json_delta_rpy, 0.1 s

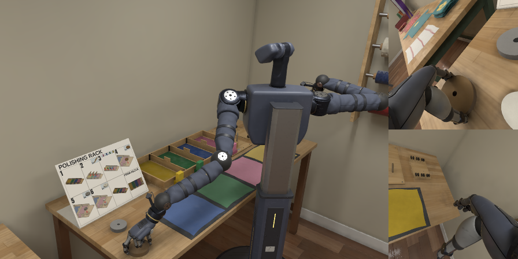R 420 -321 358, 0 0 -100, 100 0 0, 96, tips 15 -12 123, 21 106 124, 4 106 125, -13 107 122, -28 104 102. L -386 633 14, 0 0 -100, 46 -89 0, 85, tips 15 2 125, 23 -99 126, 6 -97 125, -9 -41 57, -22 -41 52. Base. Camera -1539 505 1009, 92 -7 -38, -6 -100 4

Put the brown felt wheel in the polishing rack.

{"left": {"position": {"x": 0.1, "y": -0.1, "z": 4.7}, "grip": 0.73}}
